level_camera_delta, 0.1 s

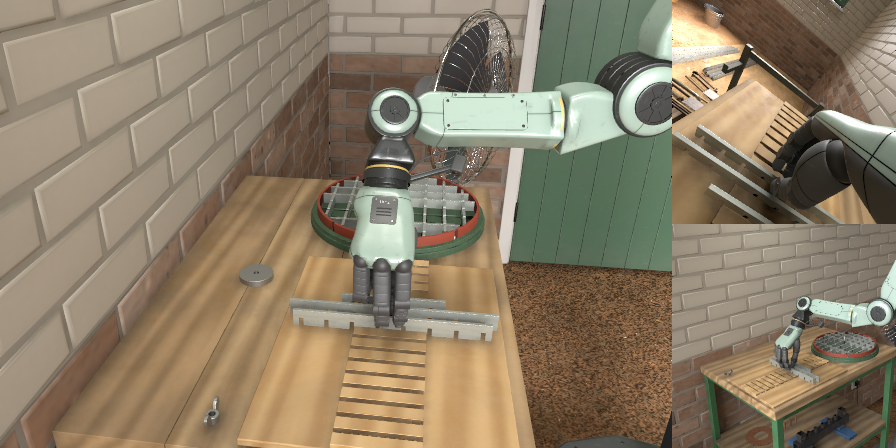R 73 475 697, 0 100 0, -16 0 -99, 8, tips 19 42 149, 30 70 150, 8 69 150, -13 49 79. Base. Camera 514, 0 44 90, 100 1 0

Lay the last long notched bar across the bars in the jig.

R500504500t500500500i500499500m500500500r500500500 B500500500
